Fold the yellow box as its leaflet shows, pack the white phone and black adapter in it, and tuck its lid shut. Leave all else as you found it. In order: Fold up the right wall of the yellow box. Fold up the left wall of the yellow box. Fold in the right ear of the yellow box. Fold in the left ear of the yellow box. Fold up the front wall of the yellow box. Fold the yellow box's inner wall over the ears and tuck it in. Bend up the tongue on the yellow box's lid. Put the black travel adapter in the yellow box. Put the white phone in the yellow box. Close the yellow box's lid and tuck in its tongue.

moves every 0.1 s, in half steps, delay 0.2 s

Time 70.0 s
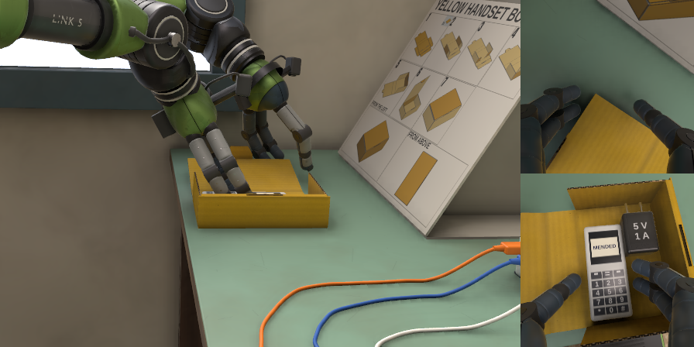C514 R494566490550586497508492401058t500461645i512536647m488536646e420494405 L512565533540591515559488420060t500539646i512462647m488462646e400494516

R501436496t500503500
R508428479506500513500 L501498496
R517436461512496526500t500504500 L502498493
R529456439519494534500 L503498491
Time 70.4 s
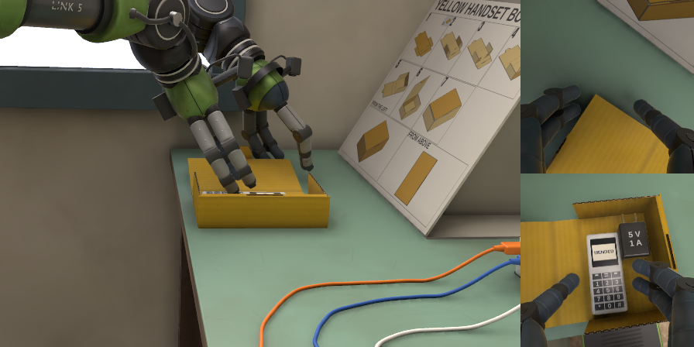C514 R494559489550587497508492401059t500460646i512536647m488536646e419494404 L513565533540591515559488420060t500539646i512462647m488462646e400494516

R536474426522492537500 L504498493
R537488416522494539500
R534494412522494539500 L501498496
R527504410520494540500 L498488494
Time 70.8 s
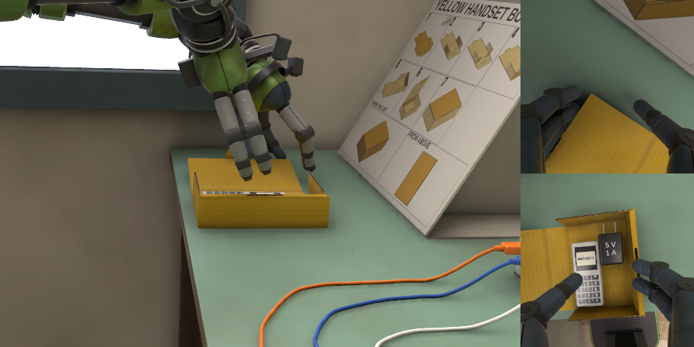C514 R499552479531595508512505401056t500463646i512536647m488536646e416494403 L513565532540591515559488420060t500539646i512462647m488462646e400494516

R519514413520494538500 L500476492
R514532423519494534500 L500458487498500501500
R508548437514494527500 L504444480494496502500
R504556465507496517500 L507428467489492505500
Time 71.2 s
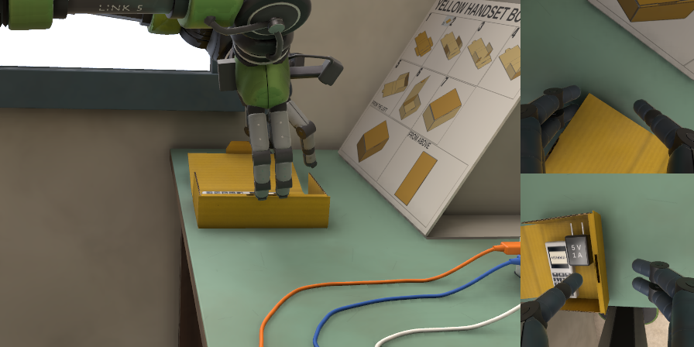C514 R504553463507597522513521403056t500463646i512536647m488536646e419494407 L514562531540591515559488420060t500539646i512462647m488462646e400494516

R499552490502498508500 L507420456486488508500
R497534503 L508422445483484512500
R497516503 L509428439479480513500
Rt500499500 L509436428476476516500
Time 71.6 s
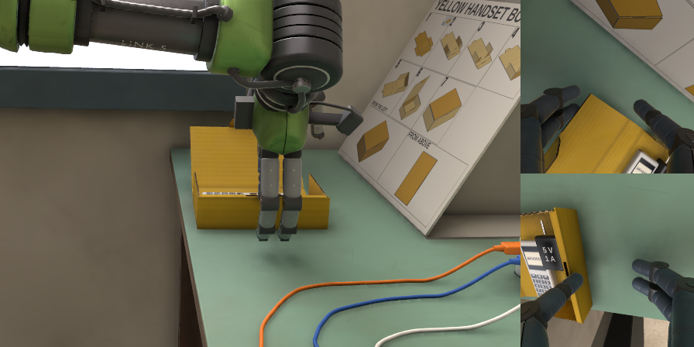C514 R504562458497596528512528405055t500464646i512536647m488536646e426494409 L515550525536593511563485424060t500539646i512462647m488462646e399494516

Rt500498500 L511444419472474517500
L508460424474476516500
L505472436475478514500
L501484448477480513500m500501501
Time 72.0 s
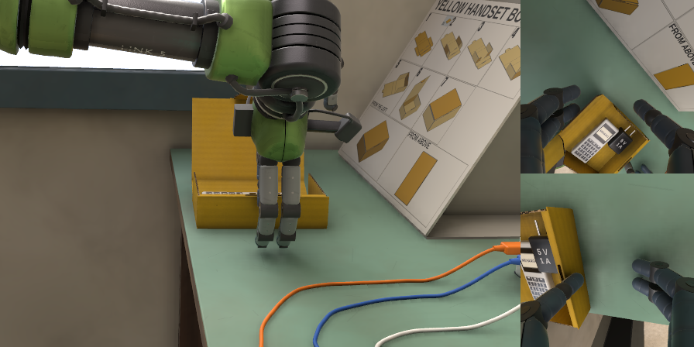C514 R504564458497596528512528405055t500464646i512536647m488536646e426494409 L517539512526597501575481436060t500539646i512462647m488461646e402494518

Rt500498499 L499488454476480511500
L494490460474478510500
L487494464469474509500m500501500
Rt500498500 L482496468467474508500
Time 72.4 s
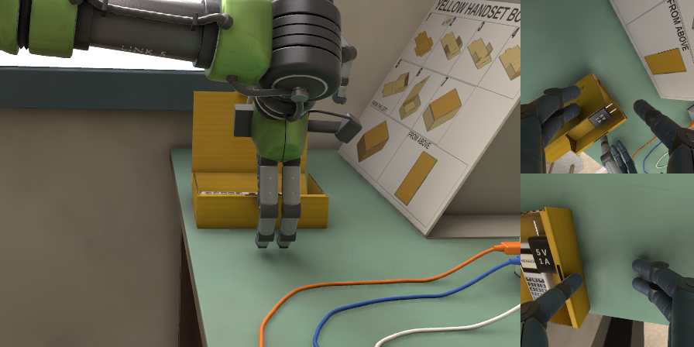C514 R504564458497596527512528405056t500463645i512536647m488536646e426494409 L517536502519598490584479450060t500539646i512462647m488462647e406494518

L481500464470476505500
L483510438486492496500
R498498501502500501500t500499501 L483522409507510488500
R499496498513500502500 L481536403521522479500
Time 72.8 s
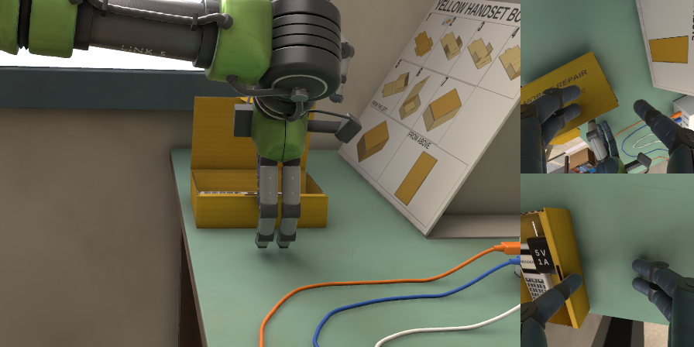C514 R504564458497596527512528405057t500463645i512536647m488536646e426494409 L515536495517595475591475467060t500539646i512462647m488462647e404494518

R500492494524500503500 L480542414525524478500m500500499
R500490494533500505500 L481548439516518485500
R500490494535500504500 L485544458
Rt500501500 L489530478
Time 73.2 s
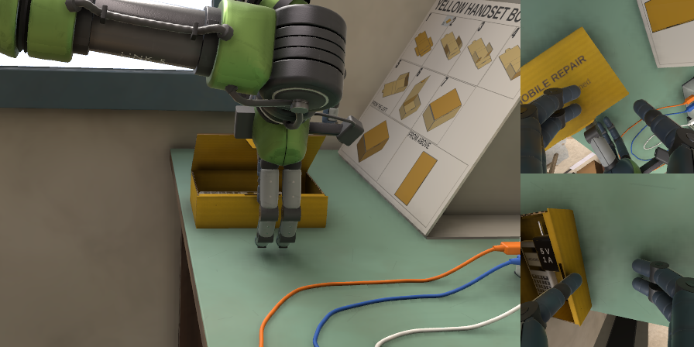C514 R504563458495593536512536408057t500462646i512536647m488536646e426494409 L512542480525595483583470454060t500539646i512462647m488463647e400494519

R499496498513500500500 Lm500499500
L497502497
hold
Lm500498501
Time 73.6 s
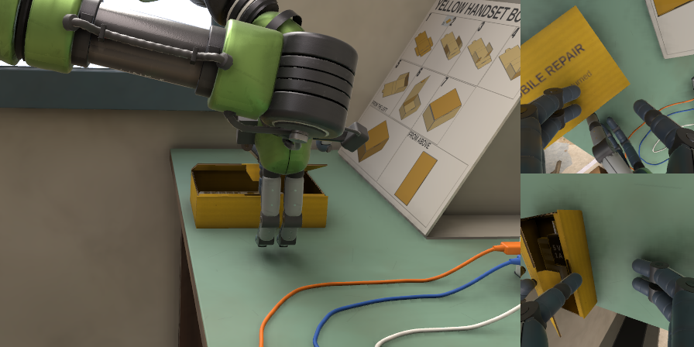C514 R504562457494587548511549413057t500462646i512536647m488536646e428494409 L511547476526595484582469451060t500539646i512462647m488463646e400494520

hold
R497498505
R497498511498498501500 L498500501500498500500
R498498513 L498504499
R497502511 L497510497
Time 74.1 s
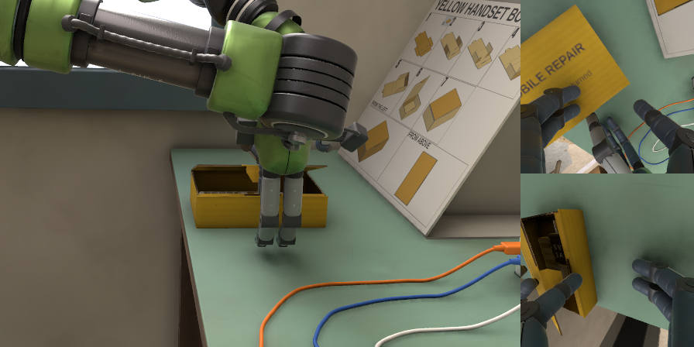C514 R504562458494587549511549414057t500463646i512536647m488536646e428494409 L511547475526595484582469451060t500539646i512462647m488462647e400494520

L498514494
R497504503 L500514492
L500512492
L498510494
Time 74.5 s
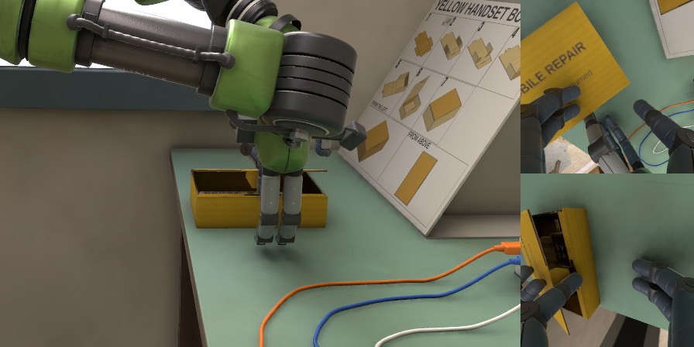C514 R504562459493588548512548413056t500463646i512536647m488536646e429494409 L511549475526595484582469452060t500539646i512462647m488462647e400494520

R499500502
R498500507 Lm500501500
R497498509
R497498511
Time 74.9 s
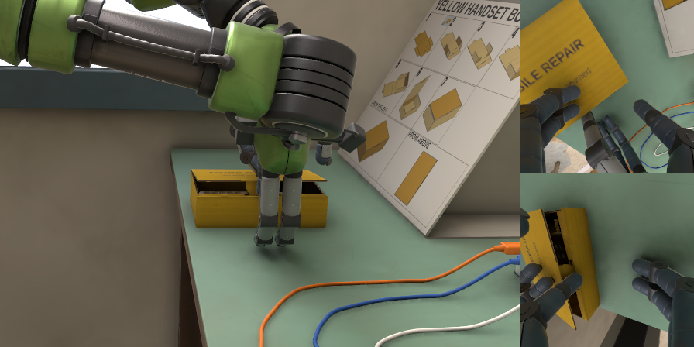C514 R504563460493588548512548413056t500463646i512536647m488536646e429494409 L511551474526595484582469452060t500539646i512462647m488461647e400494520

R497498509
hold
Rt500498500 L499500498
R498500499 L499502498
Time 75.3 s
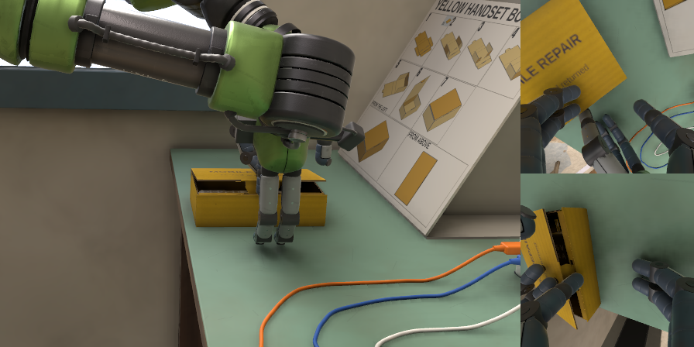C514 R504563461493588548512548413055t500464646i512536647m488536646e429494409 L511551474526595484582469452060t500539646i512462647m488462647e400494520

R499500496 L499504498
R500500494 L498506499m500501500
Rt500498500 Lm500501499
Rt500499500
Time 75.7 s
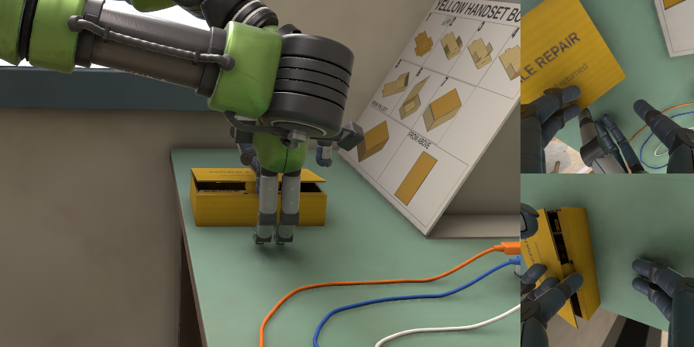C514 R504563461493588548512548413056t500463646i512536647m488536646e429494409 L511551474526595484582469452060t500539646i512462647m488462647e401494520

R498498499t500501500
Rt500501500 Lm500499500
hold
Lm500499501
hold
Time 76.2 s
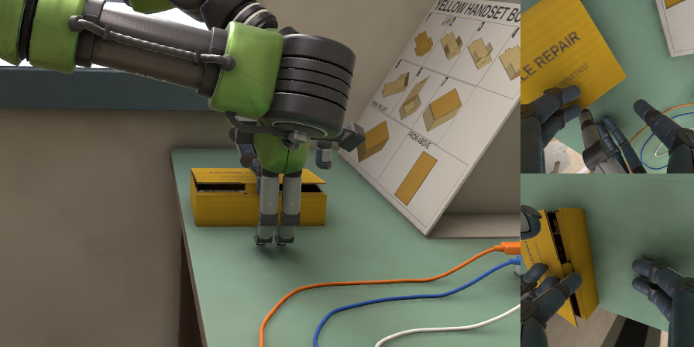C514 R504563461493588548512548413056t500463646i512536647m488536646e429494409 L511552474526595484582469452060t500539646i512462647m488463646e401494520

Lm500499501
L499498502
hold
Lm500498500
L498500501
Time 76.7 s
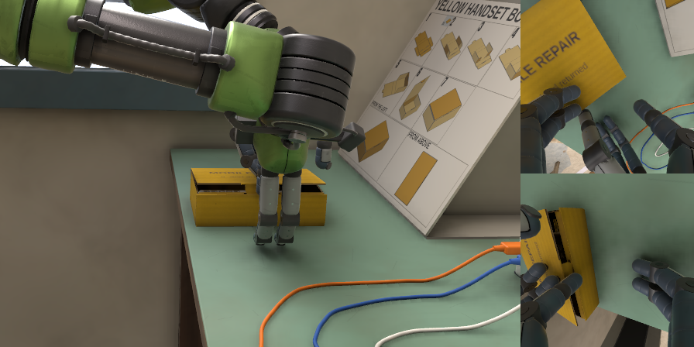C514 R504563461493588548512548413056t500463646i512536647m488536646e429494409 L511552474526595484582469452060t500539646i512462647m488462647e401494520

hold
Lm500499500
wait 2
R500496494 L498502501
R503490482 L498506501500498500500
R506468456 L499512498
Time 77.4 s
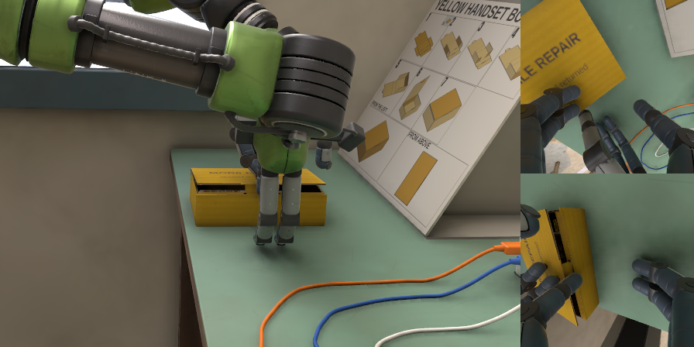C514 R504563460493588548512548413056t500463646i512536647m488536646e429494409 L511552474526595484582469452060t500539646i512462647m488462647e401494520

R509450433 L498516494
R508444429 L500518492
R506450438500498500500 L500518492
R505468461 L498520494m500501500
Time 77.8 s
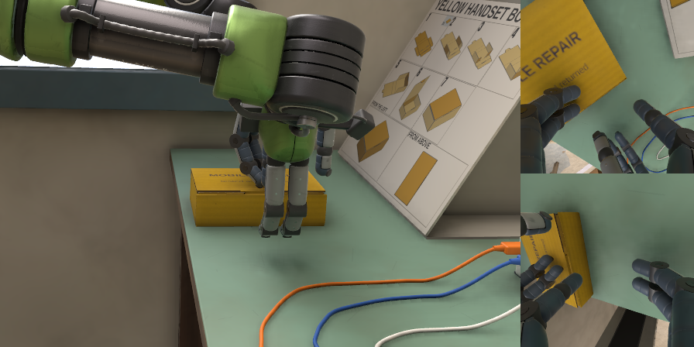C514 R505557452493587548512548413056t500463646i512536647m488536646e428494409 L511554473526595484583469453060t500539646i512462647m488461647e401494519

L499522496
Lm500500501
hold
hold
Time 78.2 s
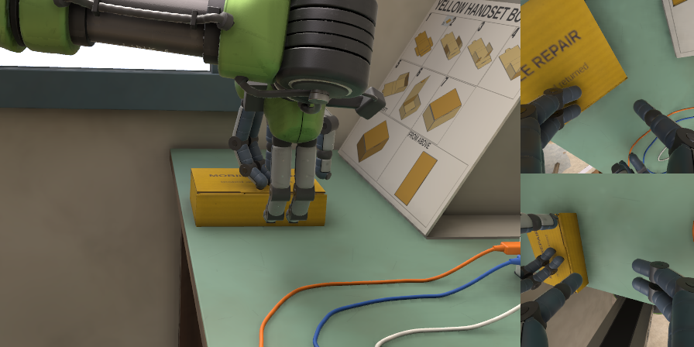C514 R506551446493587548513548413056t500463646i512536647m488536646e428494408 L511555473526596485583470452059t500539646i512463646m488463645e402494519

Li500498502m500498502
Li500497502
R504500499
L499518496i500497502m500498502
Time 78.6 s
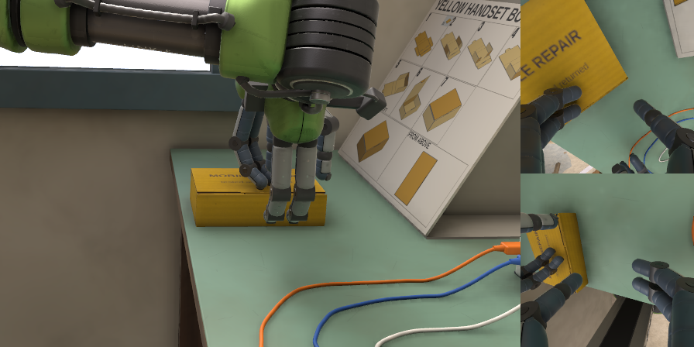C514 R506552446493588548513548413056t500463646i512536647m488536646e428494408 L511555473525596486583471452059t500539646i512463646m488463645e402494519

hold
Li500497502m500498502
Lm500498503
Li500496503
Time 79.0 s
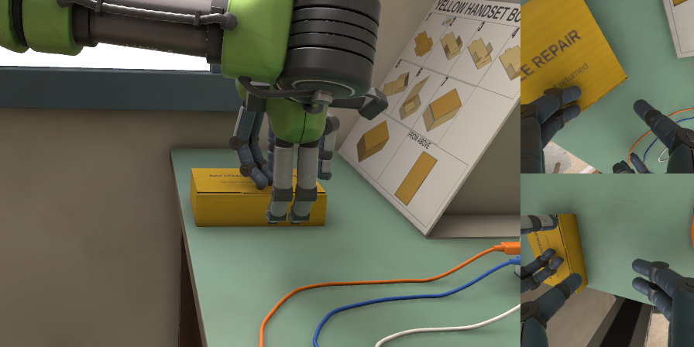C514 R506552446493588548513548413056t500463646i512536647m488536646e428494408 L511555473525596486583471452059t500539646i512463646m488462646e402494519

R499496496t500496500i500504500m500504500 L499512496t500504500i500492502m500494503
R491480484t500488500i500512500m500512500 L494478500t500512500i500481501m500483502
R482464470 L487440506t500512500i500479500m500480501
R476450461 L470408518i500480499m500481499
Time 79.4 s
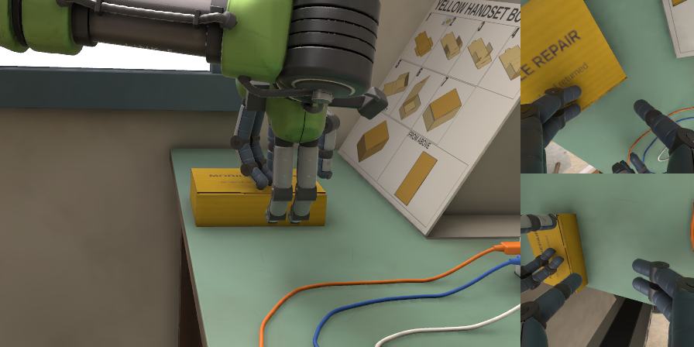C514 R506551445493588548513548413059t500461646i512538647m488537646e428494408 L511554473525596486583471452061t500541646i512462647m488462647e402494519

R471444459 L450396530499500496500i500497499m500496498
R469442459 L429408542i500504499m500504498
R473446460 L421424549i500507499
R477454465 L425446548
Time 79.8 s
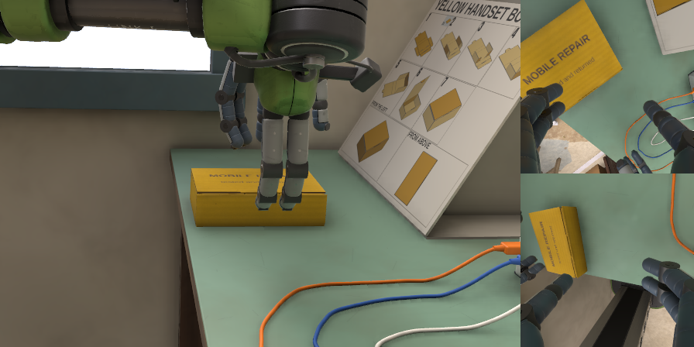C514 R503543438493587548513548413079t500451646i512548647m488547646e424494408 L505539476527595485582469452090t500551646i512443647m488444647e396494521

R482464470 L437462540
R488476481 L459480525i500501500
hold
hold
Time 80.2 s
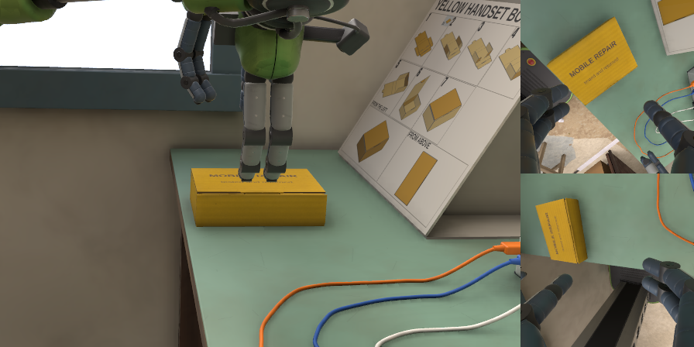C514 R499535432493588548513548413080t500451646i512548647m488548646e421494409 L493530484527595484582469453085t500551646i512449646m488449647e382491525

hold
hold
hold
hold
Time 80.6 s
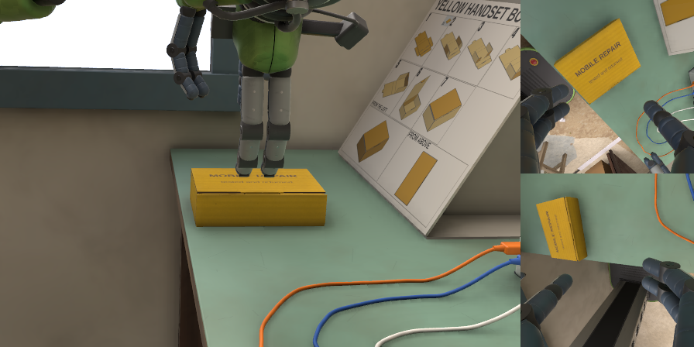C514 R498534432493588548513548413080t500451646i512548647m488548646e420494409 L492529485527595485582469452085t500551646i512449646m488449647e379490525

R496500501
hold
hold
hold
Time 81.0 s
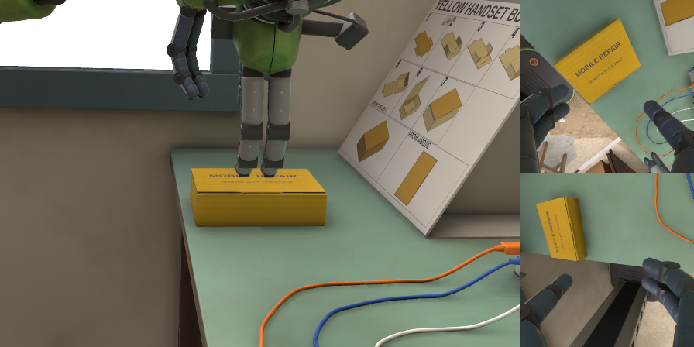C514 R498534432493588548513548413080t500451646i512548647m488548646e420494409 L492529485527595485582469452085t500551646i512449646m488449647e379490525

done
